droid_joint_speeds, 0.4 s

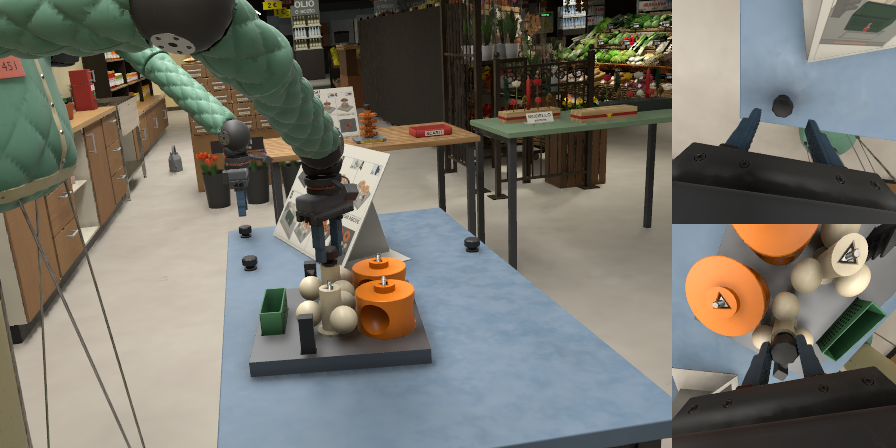R joints 92 18 -119 103 -95 61 -60, 676 55 955, 0 0 -100, -57 -82 0, 34. L joints 74 104 -116 124 67 -54 39, 348 628 903, 0 -1 -100, 20 -98 0, 62. Torso joints 859. Base. Camera 870 -1137 1354, -14 95 -27, 99 12 -8

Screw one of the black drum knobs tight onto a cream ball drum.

[-0.04, 0.02, 0.06, 0.00, -0.03, 0.05, 1.98, 0.73, 0.00, 0.00, 0.01, 0.00, 0.01, -0.01, -0.01, 0.43, -0.004, 0.000, 0.000, 0.000]
